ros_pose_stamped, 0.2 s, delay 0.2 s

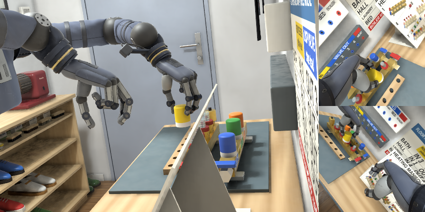R 458 -216 215, 1 0 -100, 98 20 1, 46, tips 15 16 124, 24 77 125, 6 77 125, -10 40 66, -21 39 59. L 594 15 167, -1 0 -100, -86 51 1, 31, tips 15 -23 124, 24 -69 125, 7 -69 125, -10 -42 56, -22 -42 51. Base. Camera 688 -990 399, -15 97 -21, 98 12 -14
right_pose: {position: {x: 0.4584, y: -0.2163, z: 0.2147}, orientation: {x: 0.632, y: 0.775, z: 0.002, w: 0.002}}
right_gripper: {position: 0.0457}
right_thumb: {thumb_x: 0.0146, thumb_y: 0.0162, thumb_z: 0.1242}
right_index: {index_x: 0.0239, index_y: 0.0768, index_z: 0.1251}
right_middle: {middle_x: 0.0060, middle_y: 0.0771, middle_z: 0.1249}
right_ring: {ring_x: -0.0097, ring_y: 0.0402, ring_z: 0.0658}
right_little: {little_x: -0.0214, little_y: 0.0391, little_z: 0.0595}
left_pose: {position: {x: 0.5942, y: 0.0150, z: 0.1666}, orientation: {x: 0.496, y: -0.868, z: -0.002, w: 0.002}}
left_gripper: {position: 0.0312}
left_thumb: {thumb_x: 0.0153, thumb_y: -0.0229, thumb_z: 0.1243}
left_index: {index_x: 0.0244, index_y: -0.0688, index_z: 0.1255}
left_middle: {middle_x: 0.0066, middle_y: -0.0694, middle_z: 0.1252}
left_ring: {ring_x: -0.0102, ring_y: -0.0419, ring_z: 0.0562}
left_little: {little_x: -0.0219, little_y: -0.0419, little_z: 0.0510}
base: {forward: 0.0000, left: 0.0000, turn_left: 0.000}

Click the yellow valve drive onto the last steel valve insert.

right_pose: {position: {x: 0.4583, y: -0.2166, z: 0.2143}, orientation: {x: 0.632, y: 0.775, z: 0.002, w: 0.002}}
right_gripper: {position: 0.0454}
right_thumb: {thumb_x: 0.0142, thumb_y: 0.0161, thumb_z: 0.1243}
right_index: {index_x: 0.0238, index_y: 0.0764, index_z: 0.1251}
right_middle: {middle_x: 0.0059, middle_y: 0.0764, middle_z: 0.1248}
right_little: {little_x: -0.0211, little_y: 0.0392, little_z: 0.0590}
left_pose: {position: {x: 0.6854, y: 0.0122, z: 0.1617}, orientation: {x: 0.497, y: -0.868, z: 0.000, w: -0.001}}
left_gripper: {position: 0.0164}
left_thumb: {thumb_x: 0.0173, thumb_y: -0.0507, thumb_z: 0.1153}
left_index: {index_x: 0.0225, index_y: -0.0546, index_z: 0.1214}
left_middle: {middle_x: 0.0056, middle_y: -0.0552, middle_z: 0.1202}
left_ring: {ring_x: -0.0105, ring_y: -0.0422, ring_z: 0.0559}
left_little: {little_x: -0.0216, little_y: -0.0420, little_z: 0.0507}
